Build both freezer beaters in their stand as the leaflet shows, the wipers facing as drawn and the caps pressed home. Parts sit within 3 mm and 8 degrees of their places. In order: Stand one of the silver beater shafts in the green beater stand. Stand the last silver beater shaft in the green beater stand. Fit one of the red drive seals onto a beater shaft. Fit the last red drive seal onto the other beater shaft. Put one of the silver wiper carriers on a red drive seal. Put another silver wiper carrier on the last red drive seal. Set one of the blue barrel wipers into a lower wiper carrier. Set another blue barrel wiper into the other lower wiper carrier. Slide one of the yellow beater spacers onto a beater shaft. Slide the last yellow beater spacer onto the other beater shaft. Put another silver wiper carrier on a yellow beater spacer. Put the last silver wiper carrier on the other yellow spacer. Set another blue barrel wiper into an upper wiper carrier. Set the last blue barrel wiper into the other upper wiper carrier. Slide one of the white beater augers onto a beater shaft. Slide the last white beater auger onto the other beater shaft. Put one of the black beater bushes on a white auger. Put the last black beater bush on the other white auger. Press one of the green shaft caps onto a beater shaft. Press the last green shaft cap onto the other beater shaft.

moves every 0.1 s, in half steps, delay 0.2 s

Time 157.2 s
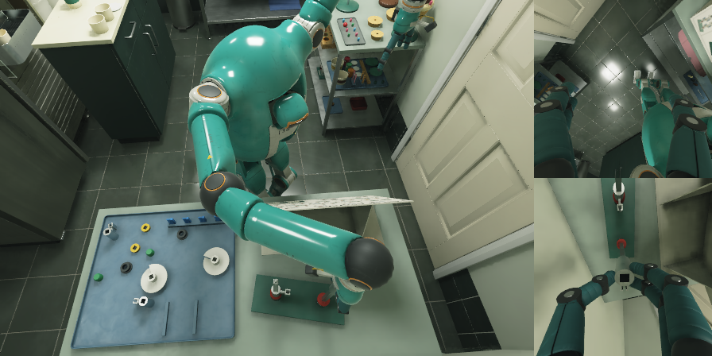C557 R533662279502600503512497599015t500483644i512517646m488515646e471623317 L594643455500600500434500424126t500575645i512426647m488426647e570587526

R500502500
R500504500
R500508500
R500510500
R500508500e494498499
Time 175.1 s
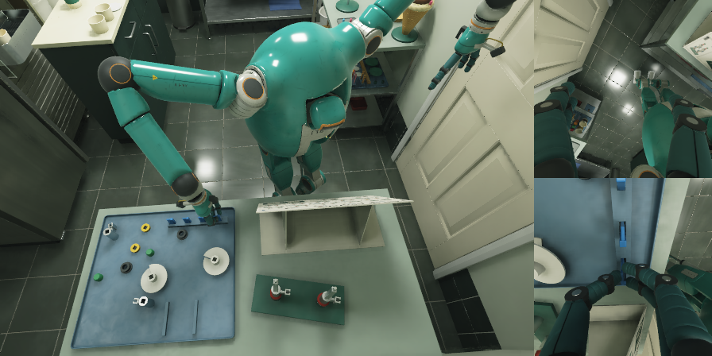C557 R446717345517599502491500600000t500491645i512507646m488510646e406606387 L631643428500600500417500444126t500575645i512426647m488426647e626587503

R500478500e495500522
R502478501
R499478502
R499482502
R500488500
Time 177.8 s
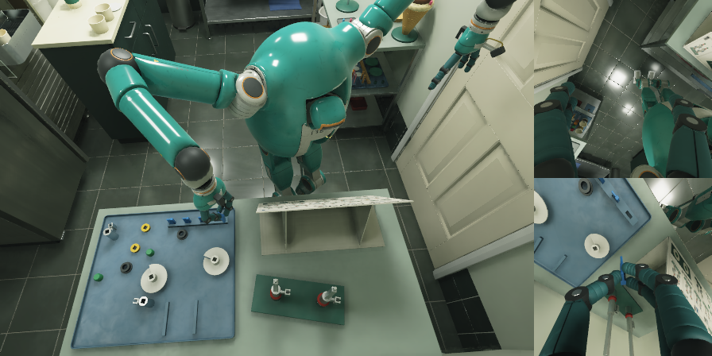C557 R461674327507600496564499577000t500491645i512506646m488510646e409603384 L631643428500600500417500444126t500575645i512426647m488426647e626587503

R539466462503532503500
R539466462501532502500
R539466462501532502500
R536466463502534501500
R534468464504534501500
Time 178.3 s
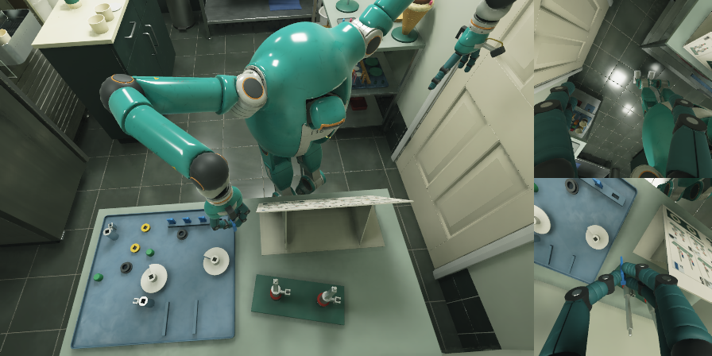C557 R471664317504600497585498553000t500491645i512506646m488510646e414609366 L631643428500600500417500444126t500575645i512426647m488426647e626587503

R535468463503532503500
R536466463501532502500
R538466464501532502500
R538466464501532502500
R541474469501532502500
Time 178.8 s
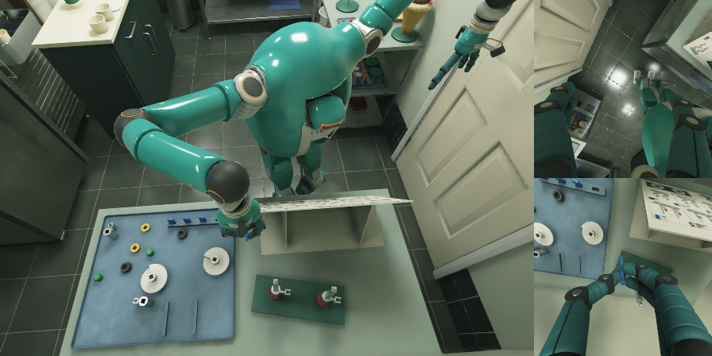C557 R481655307502600499597499524000t500491645i512506646m488510646e424618349 L631643428500600500417500444126t500575645i512426647m488426647e626587503

R543486476499532502500
R546496479498534501500e542498471
R548500481497534503500
R549500484495532503500e540488479
R548500486496532501500 Le498498501
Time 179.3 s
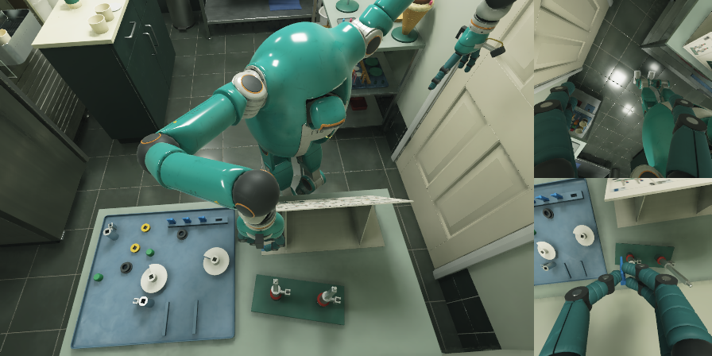C557 R493650299499600499600501492000t500491645i512506646m488510646e438620338 L631643428500600500417500444126t500575645i512426647m488426647e626587503

R548500486498532501500e540484485
R548500486496532501500
R549504484495532503500e546490485
R549504484497532503500 Le500500500
R548500486496532501500e547484489
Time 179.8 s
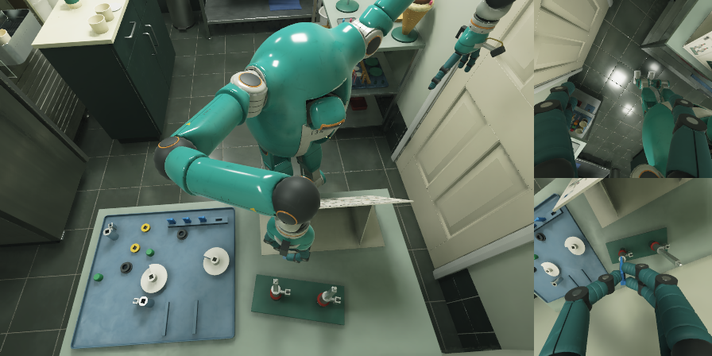C557 R506650295496600496593502462000t500491645i512506646m488510646e450617333 L631643428500600500417500444126t500575645i512426647m488426647e626587503

R546506485498532501500 Le504504499
R546496485496532501500
R548506486497532503500e555490492
R551498484495532503500e553478498
R549498484496532501500
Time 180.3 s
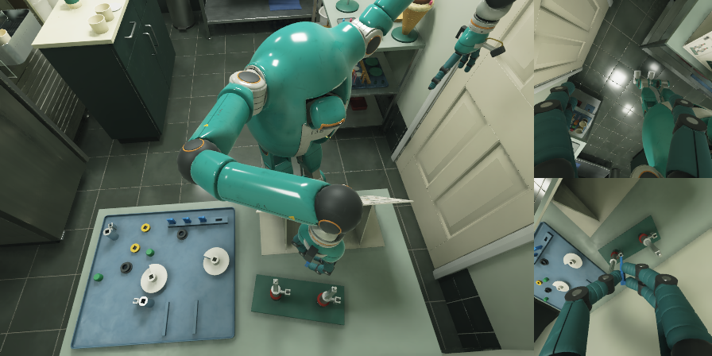C557 R520651291493600495577503436000t500491645i512506646m488510646e464614330 L631643428500600500417500444126t500575645i512426647m488426647e626587503

R549502484496532501500
R549496484496532501500
R546500485495532503500
R545506484497534503500
R538516485498534501500
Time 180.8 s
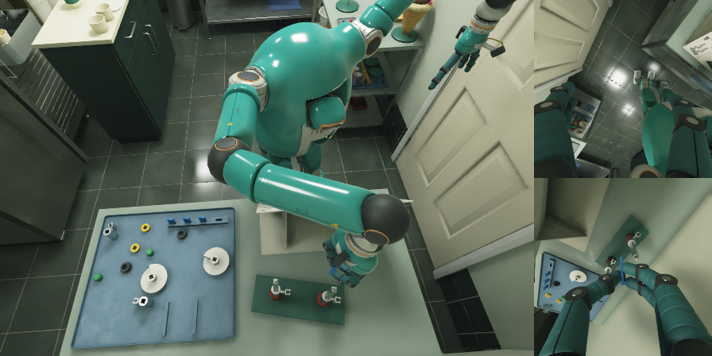C557 R533650286489599495553501415000t500491645i512506646m488510646e481612330 L631643428500600500417500444126t500575645i512426647m488426647e626587503

R528528484498532501500
R520538483498532501500
R517542484498532501500
R517544486498532501500
R519542485499532502500
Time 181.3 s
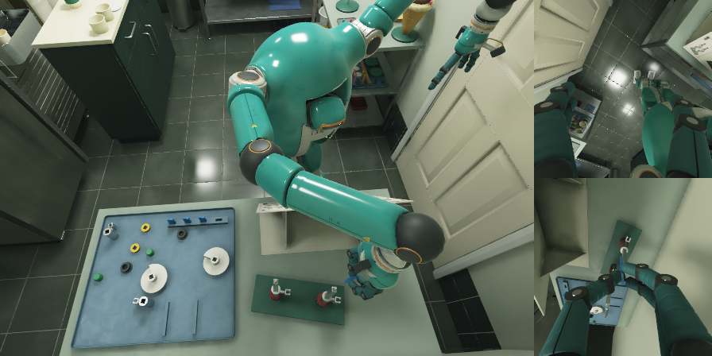C557 R541657282486599497524500403000t500491645i512506646m488510646e494616330 L631643428500600500417500444126t500575645i512426647m488426647e626587503

R519542485500532500500
R517542486498532499500
R514546488497530501500
R510552488498524501500
R497566495499514502500e495528494
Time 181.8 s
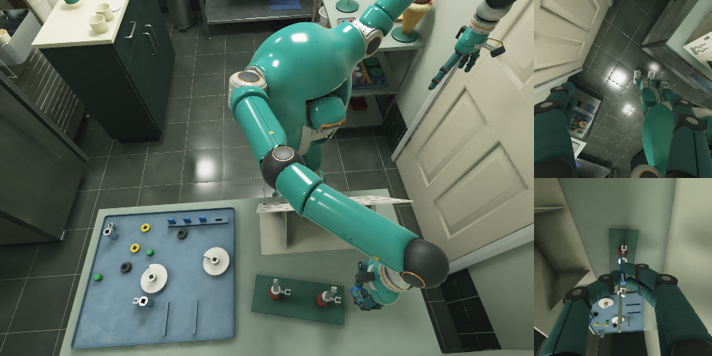C557 R546669278485599501493499400000t500491645i512506646m488510646e505623332 L631643428500600500417500444126t500575645i512426647m488426647e626587503

R485578502
R480578502
R482570503
R487554502
R491538501
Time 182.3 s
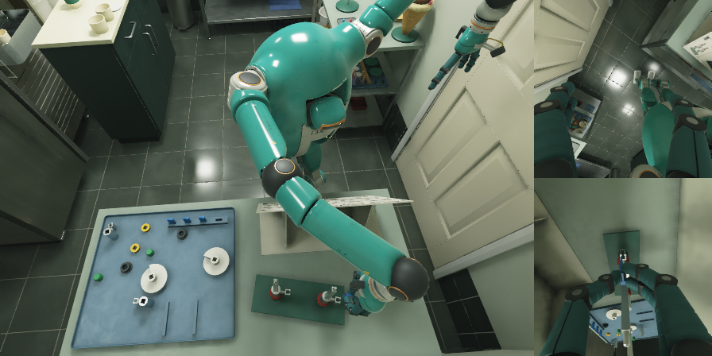C557 R544688278483599502484499401000t500491645i512506646m488510646e499632328 L631643428500600500417500444126t500575645i512426647m488426647e626587503

R496518501
R499506502
hold
hold
hold
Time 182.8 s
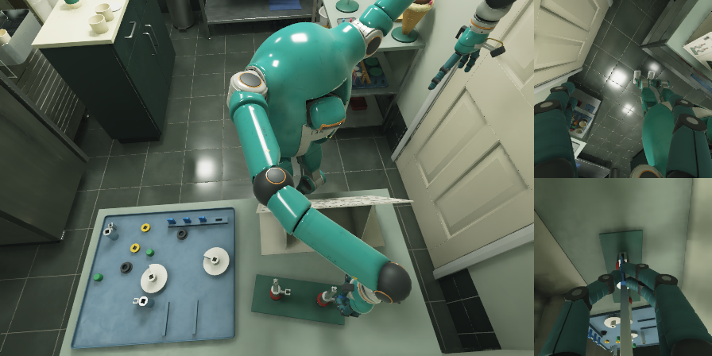C557 R542695278484599502484499401000t500491645i512506646m488510646e497635328 L631643428500600500417500444126t500575645i512426647m488426647e626587503

hold
hold
R501502498498500499500
R499504498
R499506498496500501500
R499506498
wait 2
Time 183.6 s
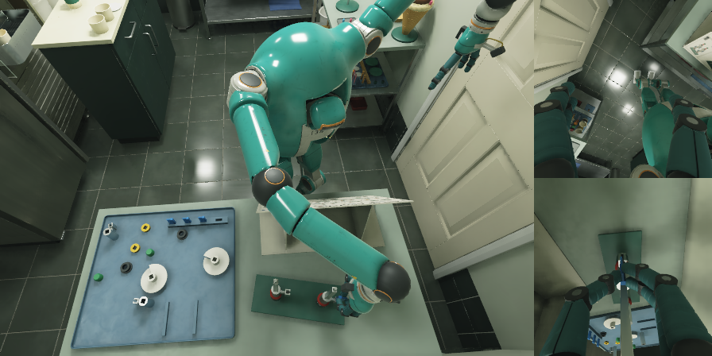C557 R542696278484599499484497401000t500491645i512506646m488510646e496635327 L631643428500600500417500444126t500575645i512426647m488426647e626587503

hold
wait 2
R498502499
R498498499
R498494499499502498500
R501494498497504495500
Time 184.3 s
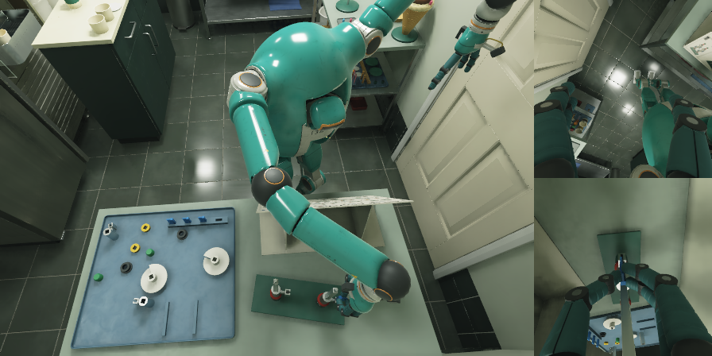C557 R542696278483599499484497401000t500491645i512506646m488510646e496635327 L631643428500600500417500444126t500575645i512426647m488426647e626587503

R501496498497506495500
hold
R500502500
R500504500
R500504500
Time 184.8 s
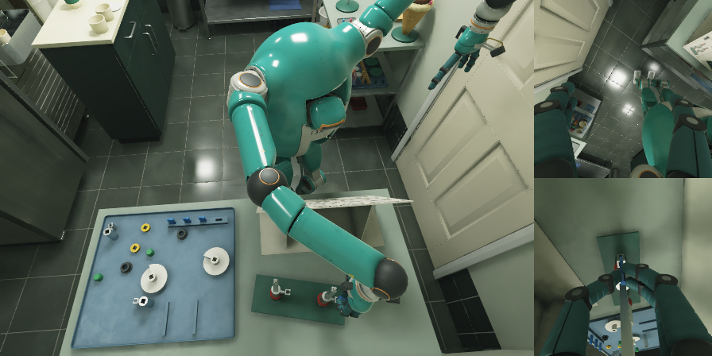C557 R542695277486599498481495402000t500491645i512506646m488510646e493634327 L631643428500600500417500444126t500575645i512426647m488426647e626587503

R500504500
R500506500
R500506500
R500506500
R500506500
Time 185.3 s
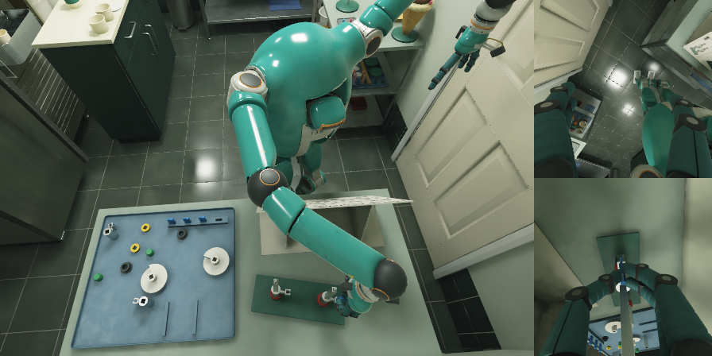C557 R542696277486599498481495402000t500491645i512506646m488510646e493635327 L631643428500600500417500444126t500575645i512426647m488426647e626587503

R500506500
R498508499
R498510499
R500510500
R500510500
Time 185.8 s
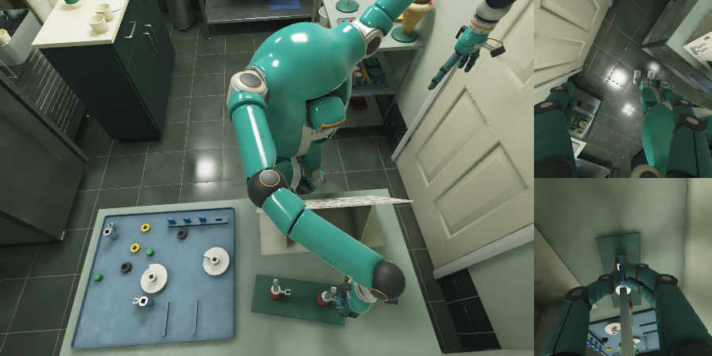C557 R542698277486599498481495402000t500491645i512506646m488510646e493636327 L631643428500600500417500444126t500575645i512426647m488426647e626587503

R500510500
R500510500
R500508500
R498508499
R498510499
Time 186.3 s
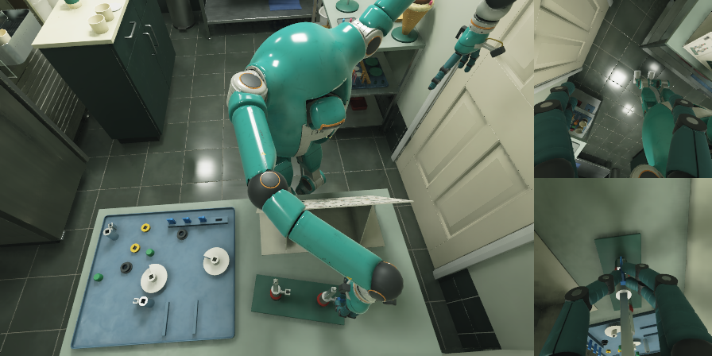C557 R542701277486599498481495402000t500491645i512506646m488510646e493637327 L631643428500600500417500444126t500575645i512426647m488426647e626587503

R498512499
R498512499
R497508501e497496501
R498500499
hold
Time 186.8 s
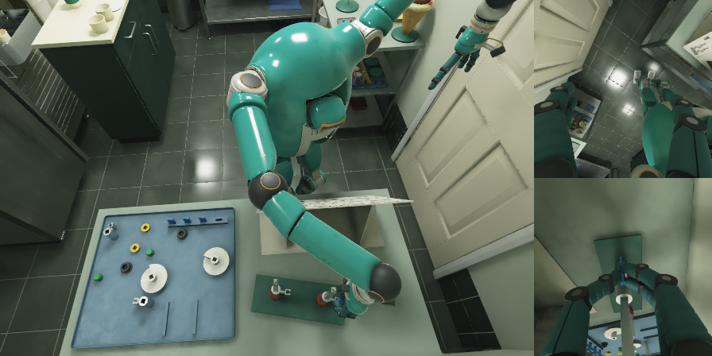C557 R542703277486599498481495402000t500491645i512506646m488510646e494638327 L631643428500600500417500444126t500575645i512426647m488426647e626587503

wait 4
Rt500506497i500495498m500495498
Rt500501500i500499500m500499500
Rt500499500i500501500m500501500
Rt500498500i500503500m500503500
Rt500496500i500504500m500504500
Rt500492500i500510500m500507500
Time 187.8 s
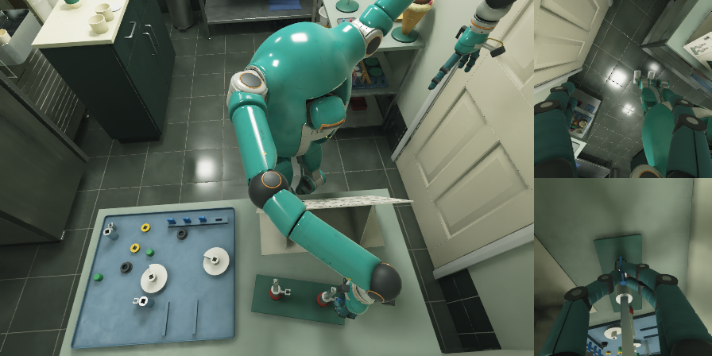C557 R542702277486599498481495402002t500490645i512508647m488511646e494637327 L631643428500600500417500444126t500575645i512426647m488426647e626587503

Rt500489500i500511500m500508500
Rt500492500m500506500
Rt500496500
hold
hold
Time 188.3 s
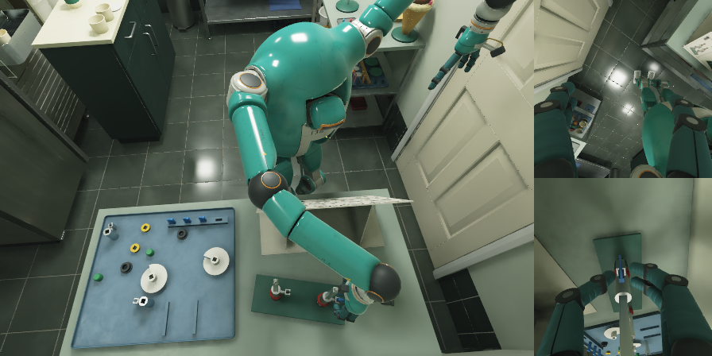C557 R542702277486599498481495402023t500479645i512519646m488519646e494637327 L631643428500600500417500444126t500575645i512426647m488426647e626587503

hold
R500496500
R500488500
R500480500
R499476502
R499480502
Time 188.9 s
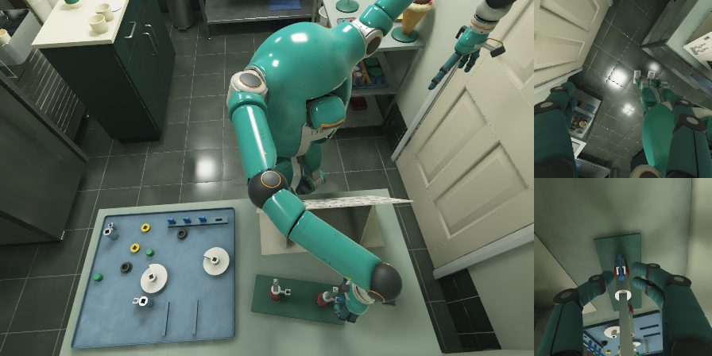C557 R542700277486599498481495402024t500479645i512520647m488520646e493636327 L631643428500600500417500444126t500575645i512426647m488426647e626587503

R500490500
hold
hold
hold
hold
R502486499
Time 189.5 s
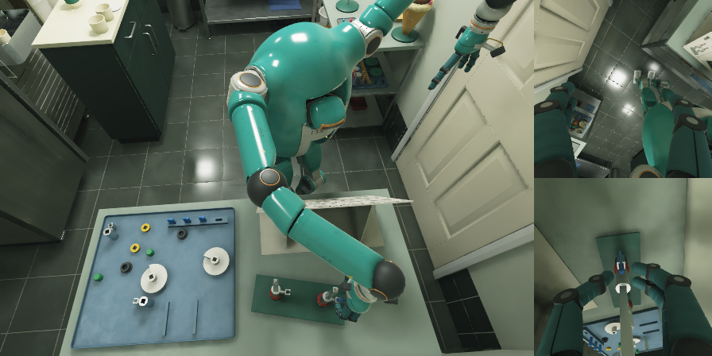C557 R542697277486599498481495402024t500479645i512520647m488520646e493635327 L631643428500600500417500444126t500575645i512426647m488426647e626587503

R507468498
R511450499
R514438502
R516426501
R517420499500498500500
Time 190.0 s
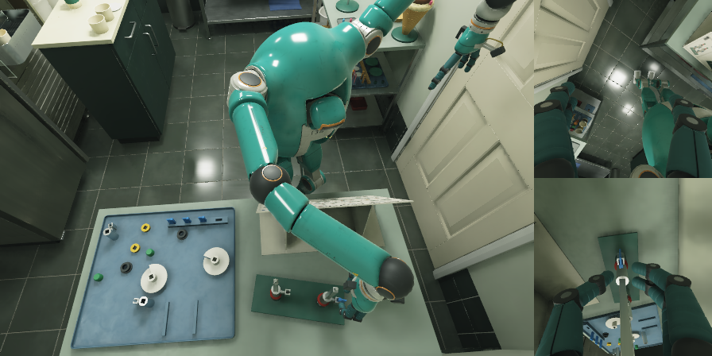C557 R544687277486599498481495402024t500479645i512520647m488520646e496631328 L631643428500600500417500444126t500575645i512426647m488426647e626587503

R510428501500492500500
R502440507502484501500
R489454509502476501500
R481464513502470501500
R481466515502466501500
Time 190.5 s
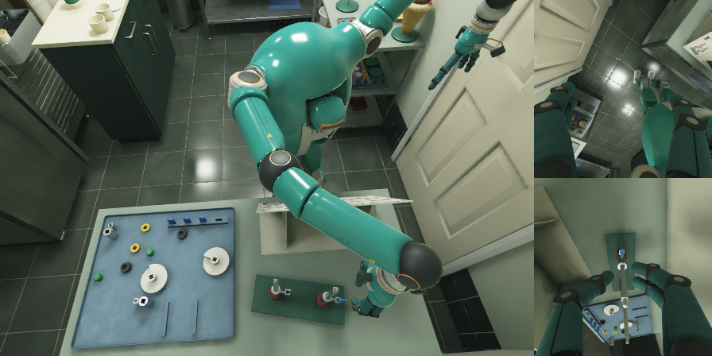C557 R546669278487599497493496400024t500479645i512520647m488520646e499622330 L631643428500600500417500444126t500575645i512426647m488426647e626587503

R483466516502466501500
R483468514504468501500
R481468513504468501500
R481468513504466501500
R479468512502466501500
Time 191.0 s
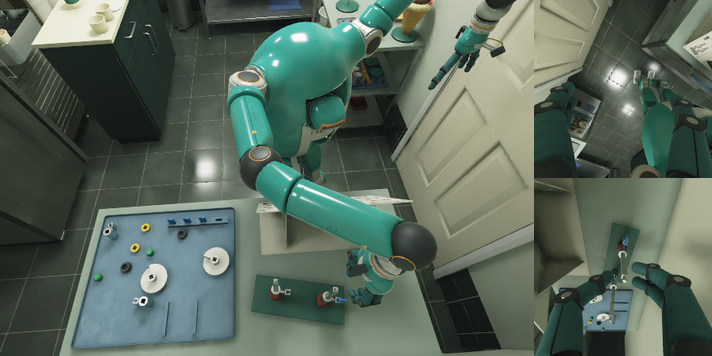C557 R540660282487599495524498403024t500479645i512520647m488520646e489618329 L631643428500600500417500444126t500575645i512426647m488426647e626587503

R471476514502468501500
R462488515504468499500
R455498516504468499500e439494500
R451500516504468499500
R452500519505468497500
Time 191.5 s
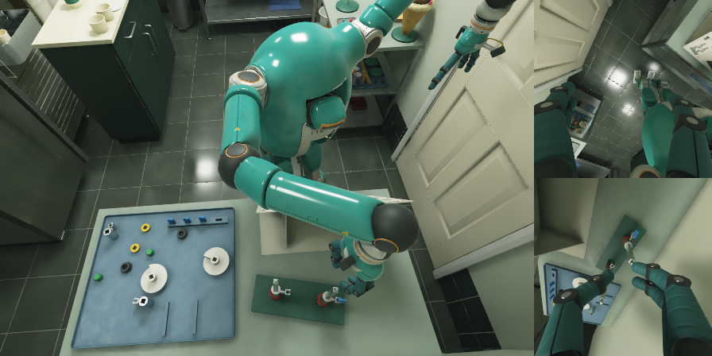C557 R532655286489599494553500415024t500479645i512520647m488520646e477615329 L631643428500600500417500444126t500575645i512426647m488426647e626587503

R455500517505466497500
R455500517504468499500
R453500517502468499500
R451498516503468497500
R451498516505468497500
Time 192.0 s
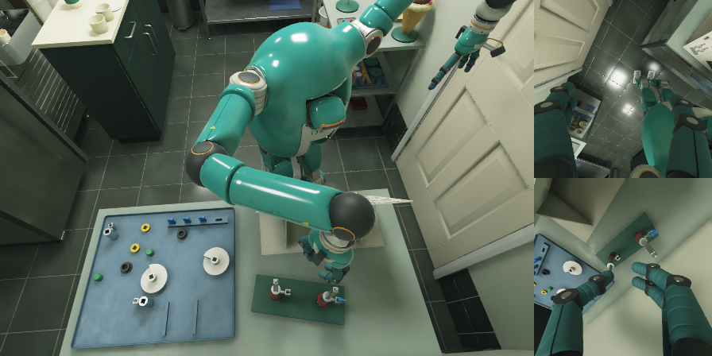C557 R519655291493600494577502436024t500479645i512520647m488520646e460616331 L631643428500600500417500444126t500575645i512426647m488426647e626587503

R453500517504466499500
R453502517504466499500
R453500517505468497500
R453498517505468497500
R453498517504468499500
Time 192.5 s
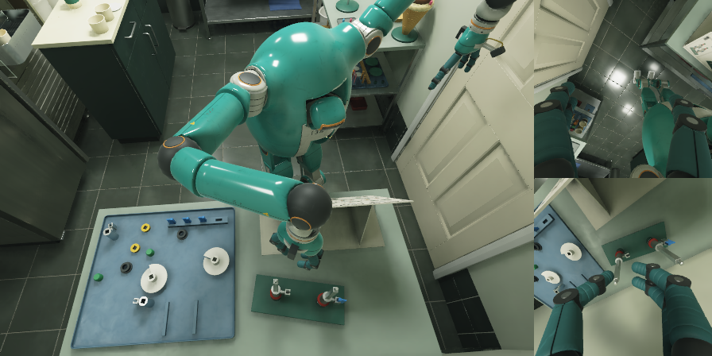C557 R506655296497600496593502463024t500479645i512520647m488520646e446616335 L631643428500600500417500444126t500575645i512426647m488426647e626587503

R453500517504468499500
R454500515502468499500
R454500515503468497500
R452502514505466497500
R453504517504466499500
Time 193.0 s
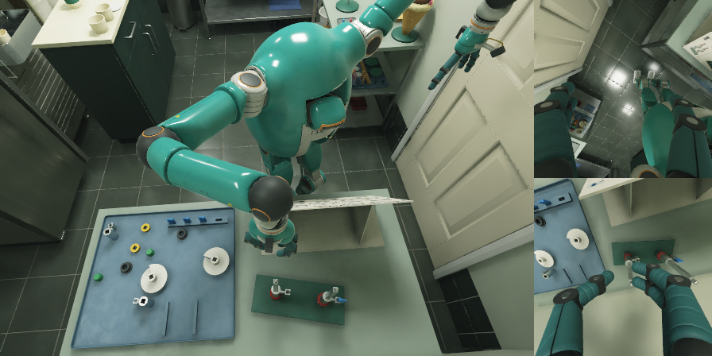C557 R493655300500600498600500494024t500479645i512520647m488520646e433616342 L631643428500600500417500444126t500575645i512426647m488426647e626587503

R456516522501468498500
R458528529499468498500
R456530533496468499500
R456530533496468499500
R458530533499468498500
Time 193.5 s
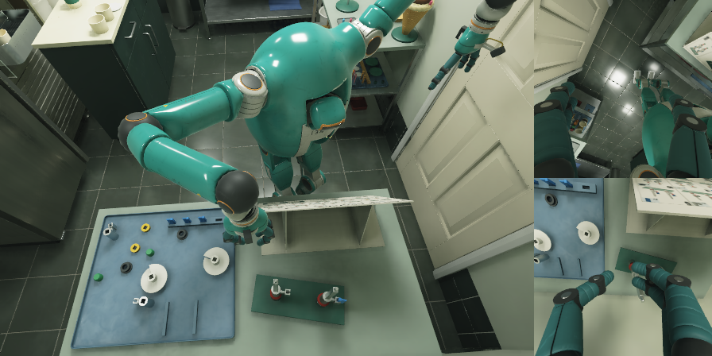C557 R480660307502600498597499525024t500479645i512520647m488520646e421615353 L631643428500600500417500444126t500575645i512426647m488426647e626587503

R458532533499466498500
R458534533497466497500
R458534533497468497500e468494557
R456534533499468498500
R456534533499466498500
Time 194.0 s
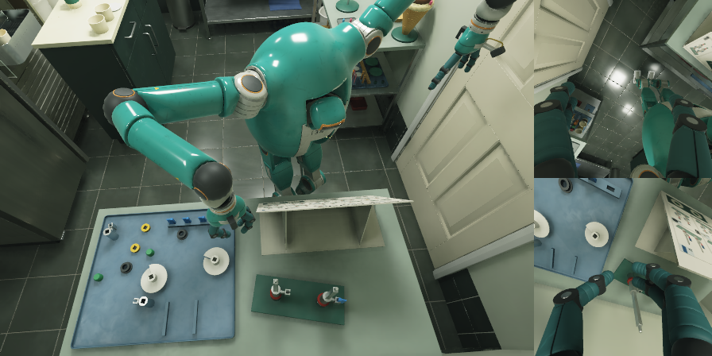C557 R469669316505600496584498554024t500479645i512520647m488520646e411612369 L631643428500600500417500444126t500575645i512426647m488426647e626587503

R456534535496468499500
R458534535496468499500
R458532533497466497500
R459532531497466497500
R458532533498468499500
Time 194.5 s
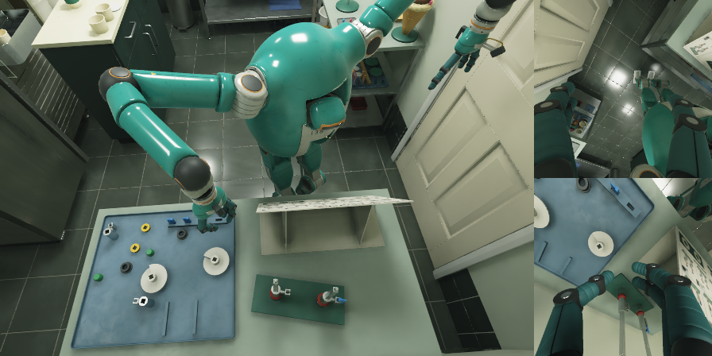C557 R457678325508600495563498578024t500479645i512520647m488520646e405610385 L631643428500600500417500444126t500575645i512426647m488426647e626588503

R456532533498468499500
R456530533497468497500
R458530533497466497500e489508551
R461536530499466498500
R465544527499468498500
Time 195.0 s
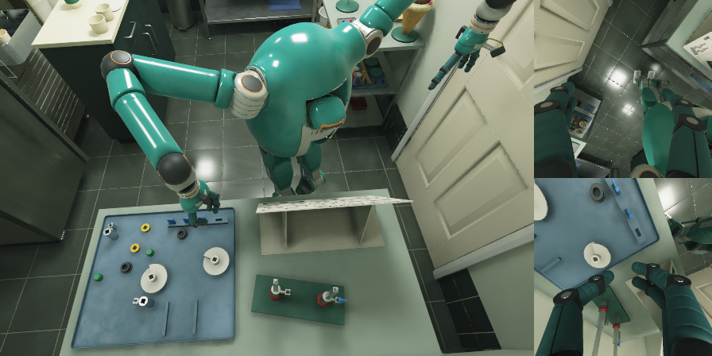C557 R446687334512599496536500593024t500479645i512520647m488520646e402610399 L631643428500600500417500444126t500575645i512426647m488426647e626587503

R467548525499468498500
R469548526499466496500
R469548526499466496500
R471548525499468498500
R477550520499476498500
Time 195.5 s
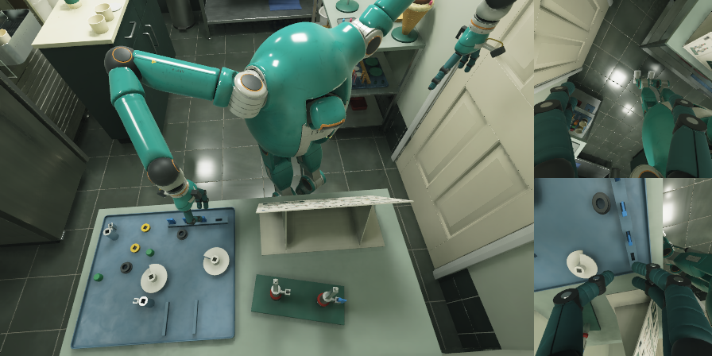C557 R437700342516599499505500600024t500479645i512520647m488520646e401612405 L631643428500600500417500444126t500575645i512426647m488426647e626587503

R483550514501484498500
R490544505500492500500
R498536501
R500520500
R500506500
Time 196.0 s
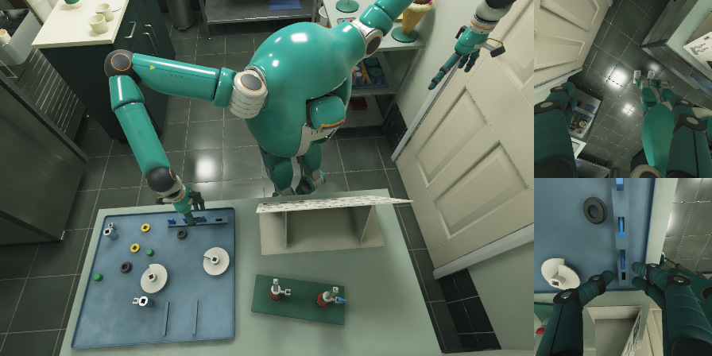C557 R433712345518598501492500600024t500479645i512520647m488520646e401614403 L631643428500600500417500444126t500575645i512426647m488426647e626587503

hold
R500500500
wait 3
R498504499
R496510499
R498514499e505494485
R500516500
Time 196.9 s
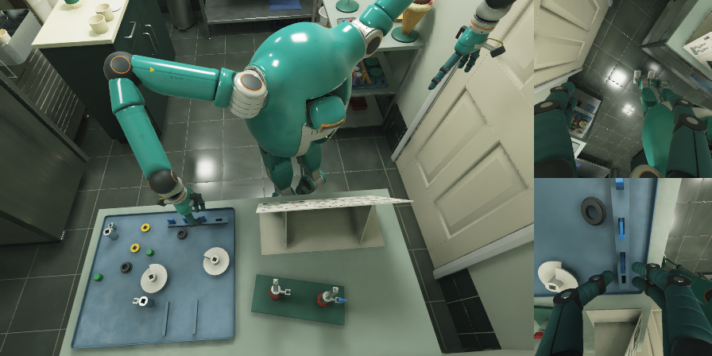C557 R432714345518598501492500600024t500479645i512520647m488520646e401614401 L631643428500600500417500444126t500575645i512426647m488426647e626587503

R501518498e505492478
R501516498
R498514499
R498512499
hold
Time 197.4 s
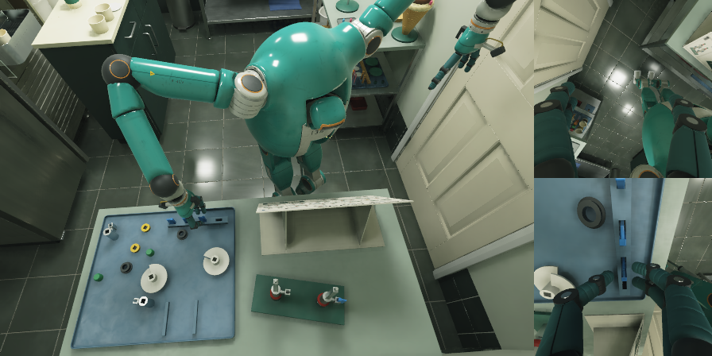C557 R432718345518598501492500600024t500479645i512520647m488520646e401612397 L631643428500600500417500444126t500575645i512426647m488426647e626587503

hold
Rt500503500i500496500m500497500
Rt500504500i500495500m500496500
Rt500504500i500495500
Rt500504500i500495500m500496500
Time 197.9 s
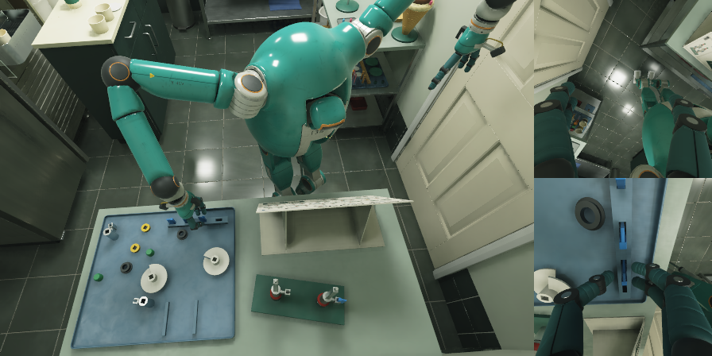C557 R432720345518598501492500600020t500481645i512518647m488518646e402612396 L631643428500600500417500444126t500575645i512426647m488426647e626587503

Rt500504500i500495500m500496500
Rt500504500i500495500m500496500
Rt500504500i500495500m500496500
Rt500504500i500495500m500496500
Rt500504500i500495500m500496500
